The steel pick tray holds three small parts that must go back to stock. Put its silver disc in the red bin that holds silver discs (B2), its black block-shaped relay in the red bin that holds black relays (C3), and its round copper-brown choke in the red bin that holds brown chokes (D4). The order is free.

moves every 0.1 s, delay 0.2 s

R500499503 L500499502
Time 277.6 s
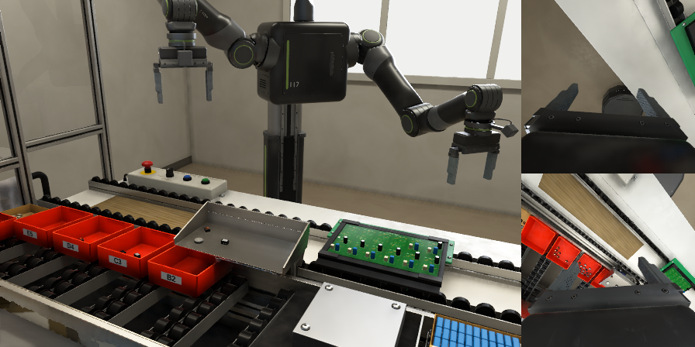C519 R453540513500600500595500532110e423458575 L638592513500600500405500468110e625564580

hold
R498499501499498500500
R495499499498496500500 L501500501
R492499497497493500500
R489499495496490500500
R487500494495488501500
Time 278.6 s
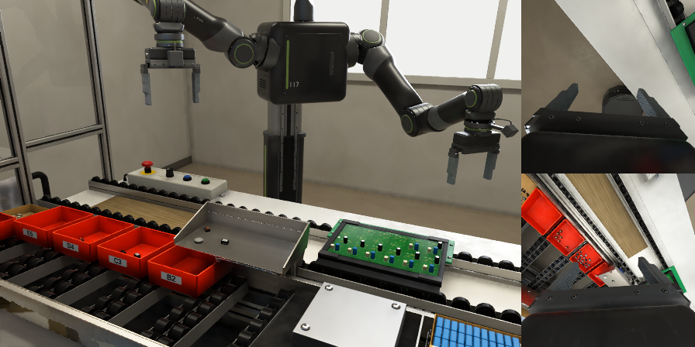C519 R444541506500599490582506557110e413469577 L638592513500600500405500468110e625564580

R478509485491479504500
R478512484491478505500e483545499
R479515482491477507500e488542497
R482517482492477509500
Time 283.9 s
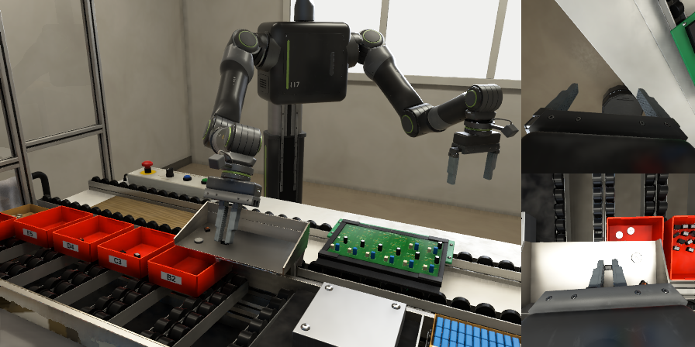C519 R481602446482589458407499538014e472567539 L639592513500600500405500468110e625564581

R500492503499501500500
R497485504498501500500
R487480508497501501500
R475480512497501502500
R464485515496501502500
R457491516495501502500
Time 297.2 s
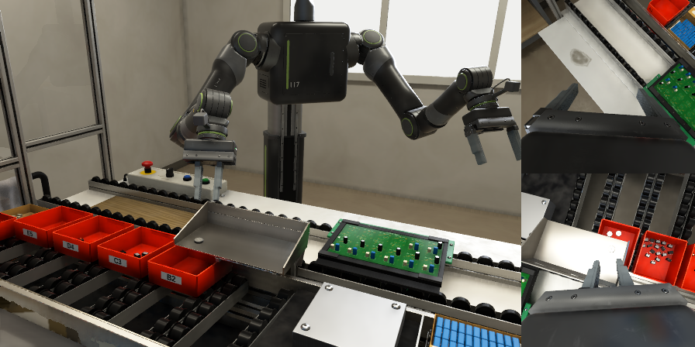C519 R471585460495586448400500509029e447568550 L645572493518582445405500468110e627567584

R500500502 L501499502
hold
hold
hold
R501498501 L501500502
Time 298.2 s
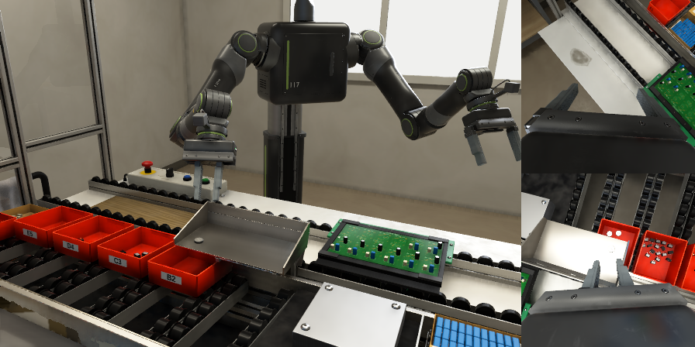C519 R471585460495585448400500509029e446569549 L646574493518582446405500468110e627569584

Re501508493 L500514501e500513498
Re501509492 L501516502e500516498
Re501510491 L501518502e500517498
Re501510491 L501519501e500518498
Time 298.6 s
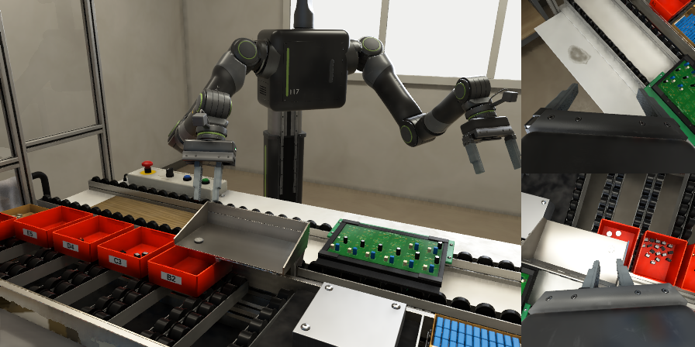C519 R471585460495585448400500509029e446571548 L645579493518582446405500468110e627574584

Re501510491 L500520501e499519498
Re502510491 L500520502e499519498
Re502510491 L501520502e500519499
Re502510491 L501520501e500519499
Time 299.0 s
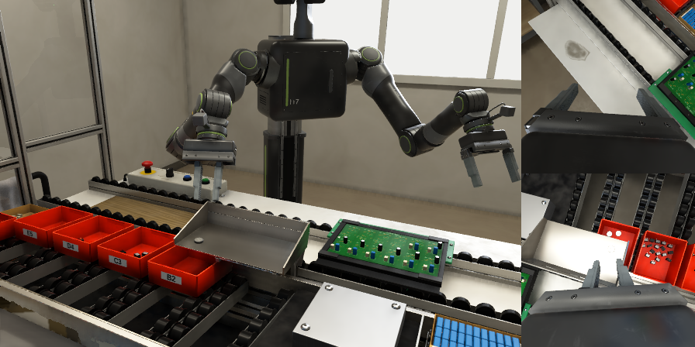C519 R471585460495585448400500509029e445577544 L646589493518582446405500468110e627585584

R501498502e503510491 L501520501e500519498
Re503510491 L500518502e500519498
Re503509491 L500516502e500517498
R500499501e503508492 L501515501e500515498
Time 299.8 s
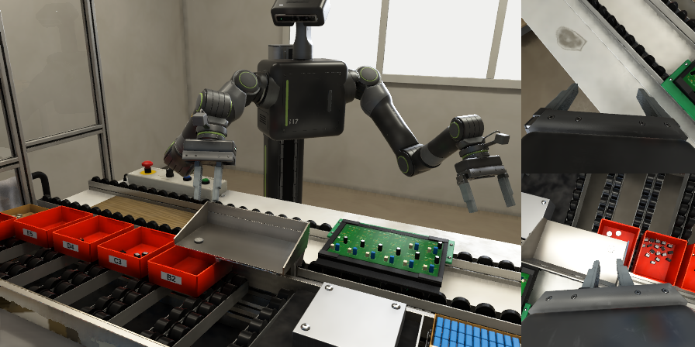C519 R471585460495585448400500509029e445583538 L646605493518582446405500468110e627600584

Le500502498
hold
hold
hold
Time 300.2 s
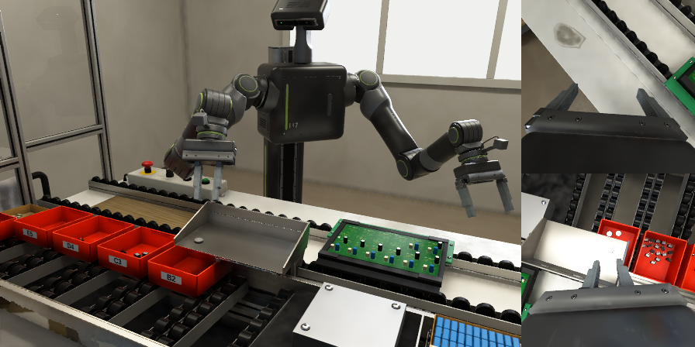C519 R471585460495586448400500509029e445584537 L646607493518582446405500468110e627602584

R498507494
R496515486
R494520481
R494522479
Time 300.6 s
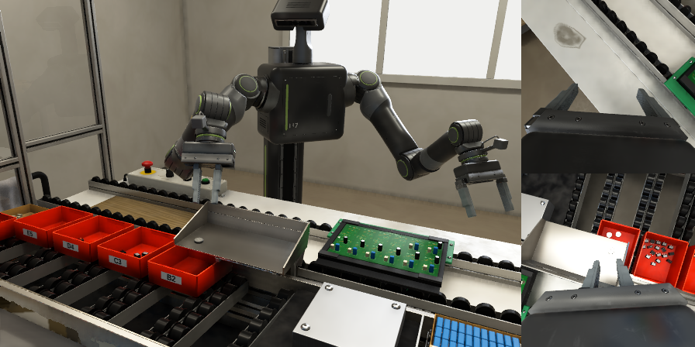C519 R470588457495586449400500509029e446585537 L646607493518582446405500468110e627602584

R495522483
R497520488499500500500
R498516494
R499512497499500500492
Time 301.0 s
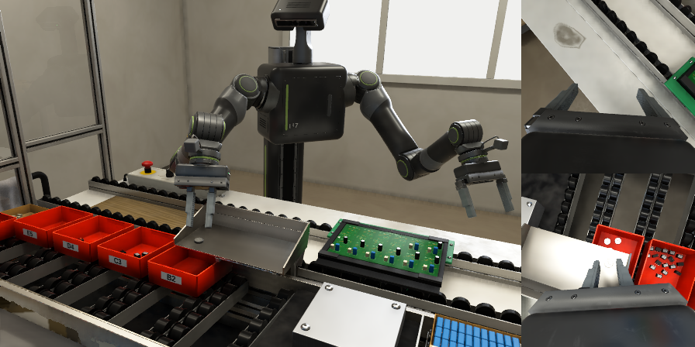C519 R467598449495586449400500509029e449588537 L646607493518582446405500468110e627602584

R500507500
R501503501
R501500501500500500492
R501500501
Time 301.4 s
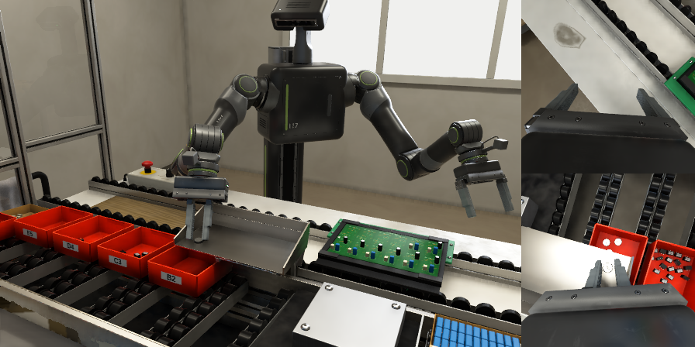C519 R467602448495585448400500509021e449589538 L646607493518582446405500468110e627602584

R501500501500500500492
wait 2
R500495502501502500500
R499491502502503499500
R496486499502504499500
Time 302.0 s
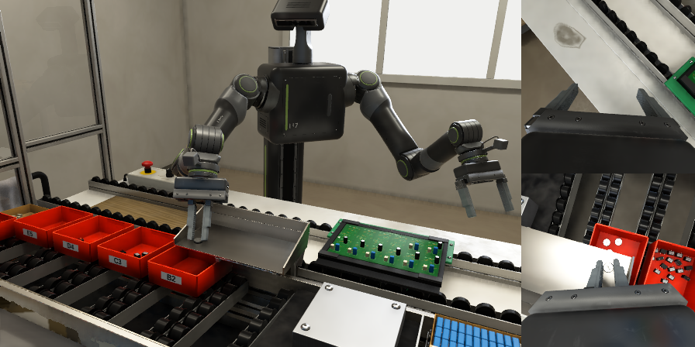C519 R467602448495586449401500510019e450589538 L646607493518582446405500468110e627602584

R492486494503506499500
R488492488505509499500
R485500484506510499500
R487508485506510498500 L501500501
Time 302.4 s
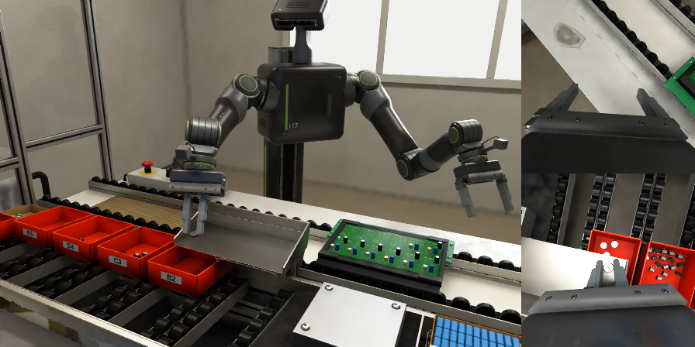C519 R464598445493588453402501518019e451585535 L645607493518582445405500468110e627602584

R489513487506511498500
R491518490506511499500
R493521493505510499500
R496521497504508499500
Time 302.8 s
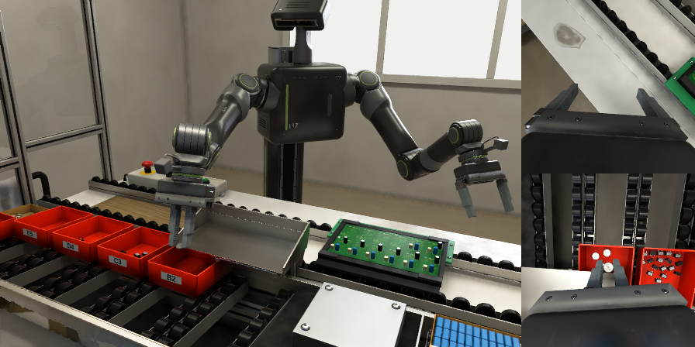C519 R458604438488593465406501535019e460575527 L646607493518582446405500468110e627602584

R498519499503506499500
R499515500502504500500
R499513500
R500509501
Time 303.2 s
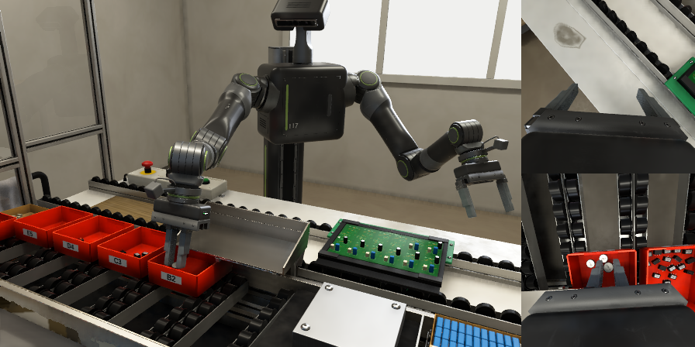C519 R457612436487595471410501544019e463572525 L646607493518582446405500468110e627602584

R500507502500500500514
R500503502500500500510
hold
hold
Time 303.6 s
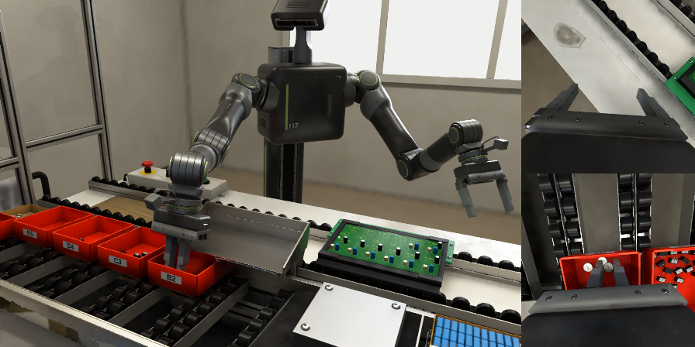C519 R456616435486595472410500544022e465572524 L646607493518582446405500468110e627602584

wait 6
R501498503
hold
hold
R501489504
R502479505
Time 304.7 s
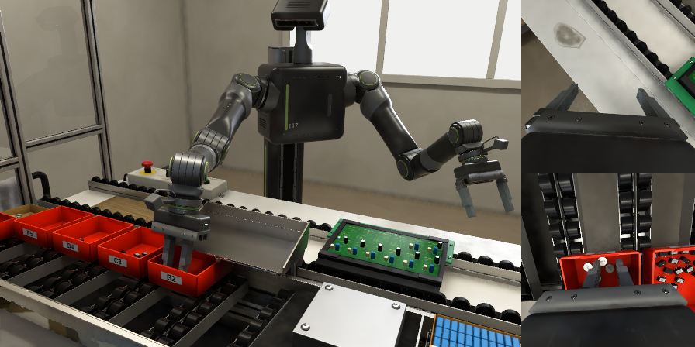C519 R456616435486595472410500544029e465572524 L646607493518582446405500468110e627602584

R505470507
R510464508500500500540
R515460509500500500540
R519460510500500500540
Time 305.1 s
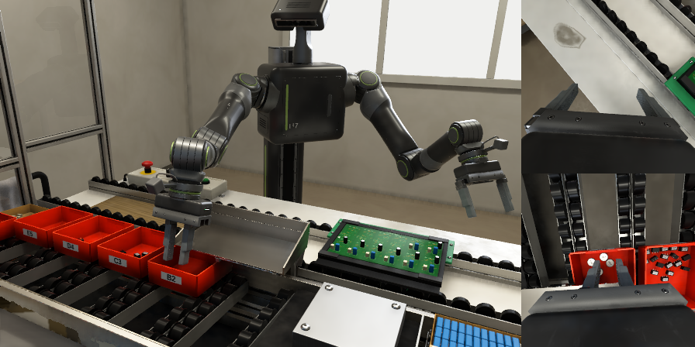C519 R458605437486595472410500544029e464571524 L646607493518582446405500468110e627602584

R520464510500500500540
R521468510500501499540
R519474509500500499540
R515479507501500500540
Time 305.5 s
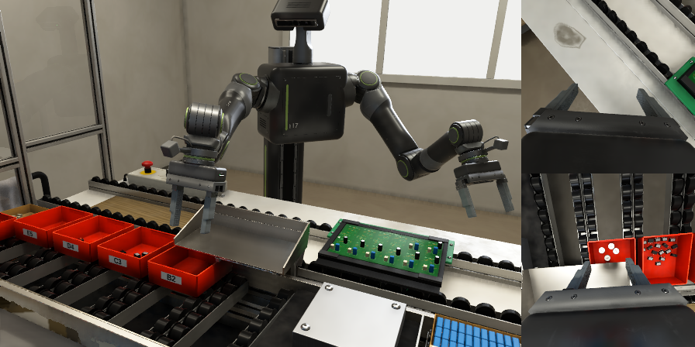C519 R467589441486595472411500545069e466568523 L646607493518582446405500468110e627602584

R509487505501500500536
R503495503500500500500
hold
hold
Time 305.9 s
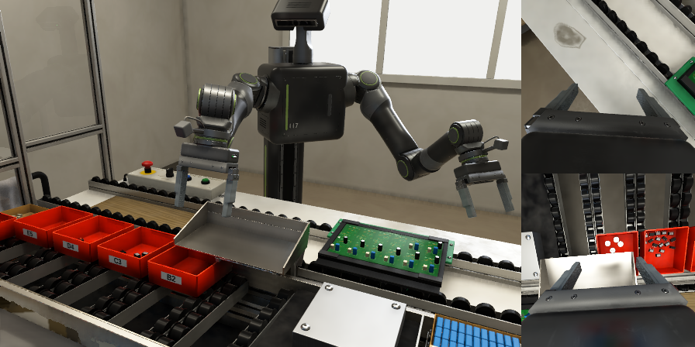C519 R471583442486595472410500544110e468566522 L646607493518582446405500468110e627602584

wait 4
R501499501
hold
hold
hold
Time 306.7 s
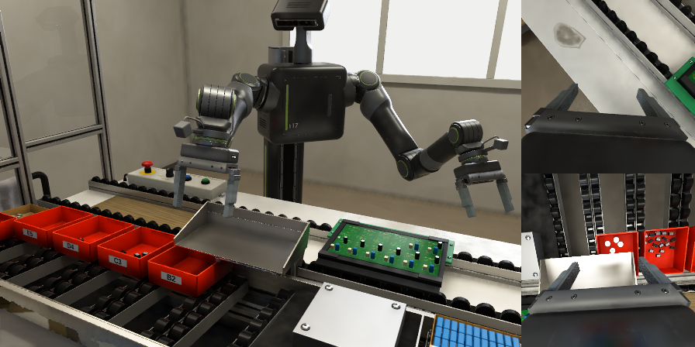C519 R471584442486595472410500545110e468566522 L646607493518582446405500468110e627602584

hold
hold
hold
hold
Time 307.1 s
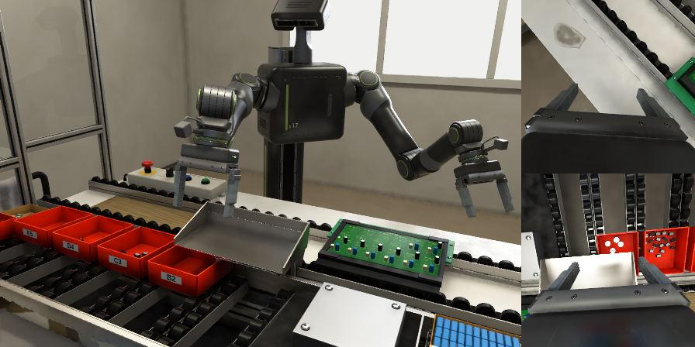C519 R471584442486595472410500544110e468566522 L646607493518582446405500468110e627602584

hold
hold
hold
hold
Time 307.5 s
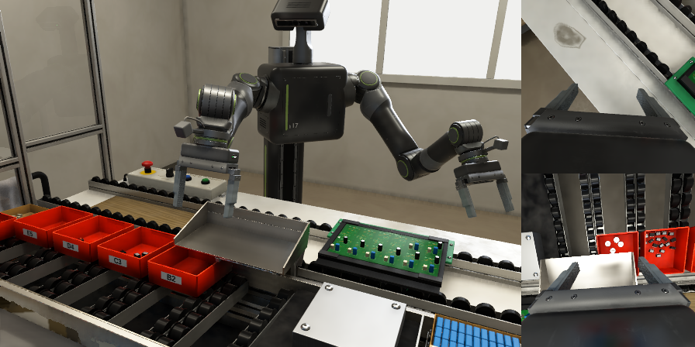C519 R471584442486595472410500544110e468566522 L646607493518582446405500468110e627602584

done
